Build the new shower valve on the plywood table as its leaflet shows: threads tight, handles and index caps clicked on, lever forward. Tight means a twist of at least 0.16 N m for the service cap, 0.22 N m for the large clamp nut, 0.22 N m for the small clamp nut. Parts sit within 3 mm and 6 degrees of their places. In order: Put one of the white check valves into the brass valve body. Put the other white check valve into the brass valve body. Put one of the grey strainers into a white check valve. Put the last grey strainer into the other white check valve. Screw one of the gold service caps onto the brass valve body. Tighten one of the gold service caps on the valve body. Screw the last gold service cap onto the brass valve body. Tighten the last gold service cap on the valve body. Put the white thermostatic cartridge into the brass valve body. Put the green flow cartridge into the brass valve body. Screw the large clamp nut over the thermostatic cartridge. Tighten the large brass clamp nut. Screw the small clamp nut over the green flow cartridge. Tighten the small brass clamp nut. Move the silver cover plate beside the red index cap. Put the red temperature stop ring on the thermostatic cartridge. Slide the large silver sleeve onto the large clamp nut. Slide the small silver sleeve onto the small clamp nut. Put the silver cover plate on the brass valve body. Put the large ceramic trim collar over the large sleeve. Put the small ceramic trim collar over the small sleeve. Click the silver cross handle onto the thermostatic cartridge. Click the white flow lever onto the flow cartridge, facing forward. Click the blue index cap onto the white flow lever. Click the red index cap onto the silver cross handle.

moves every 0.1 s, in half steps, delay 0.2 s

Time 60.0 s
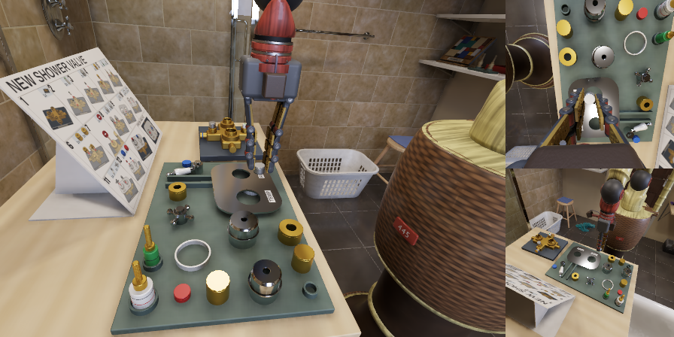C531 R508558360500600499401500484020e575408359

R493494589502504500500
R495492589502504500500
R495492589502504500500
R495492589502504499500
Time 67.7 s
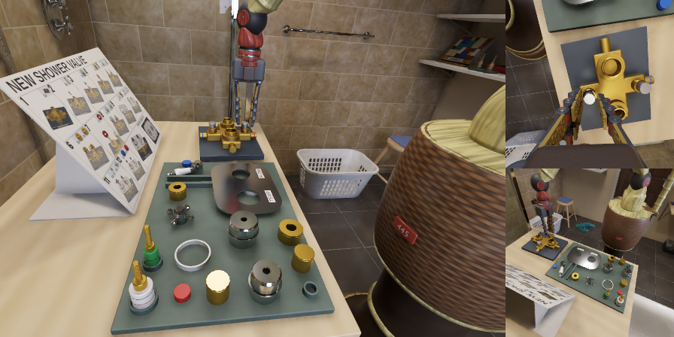C531 R500570447500600500400500496032e563428404

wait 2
R502478499
R503456497500500500504
R504436491
R507434479500500500505
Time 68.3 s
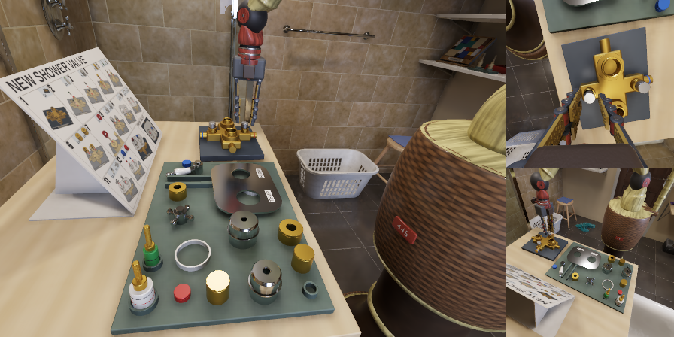C531 R500566447500600500400500496032e565426403

R510452457
R516478432
R520492416
R522494411
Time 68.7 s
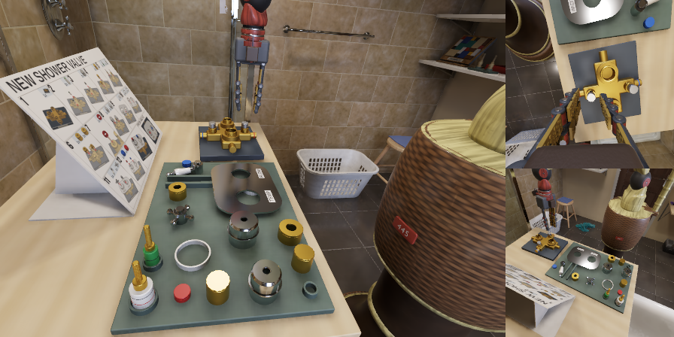C531 R502557438500600500400500496037e569418396

R524498409
R524498411
R522498411498500500505
R522498411498500500503
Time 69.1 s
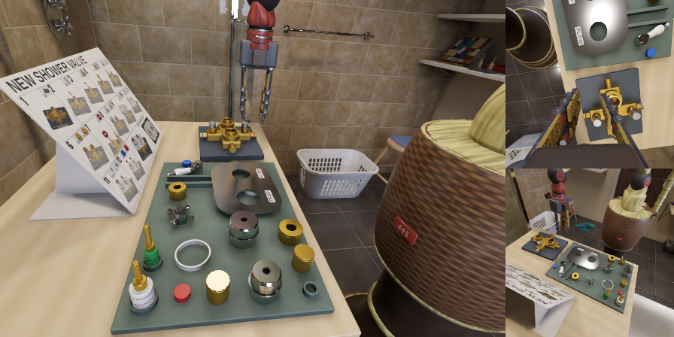C531 R506556421500600501400500496037e572414388

R522496409
R522498409498500500504
R522498411
R521498413
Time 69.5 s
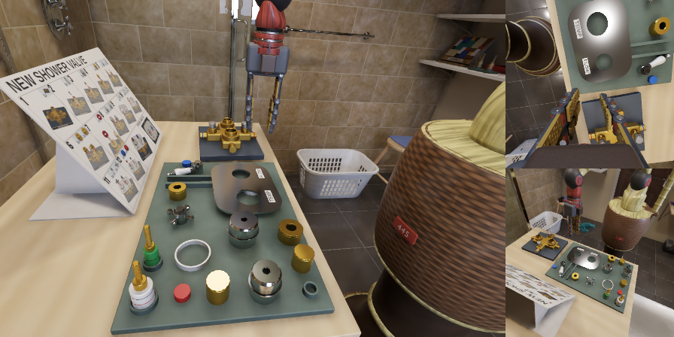C531 R510557402500600501400500496040e576410379

R521496413
R524498411498500500503
R522498411
R520498410
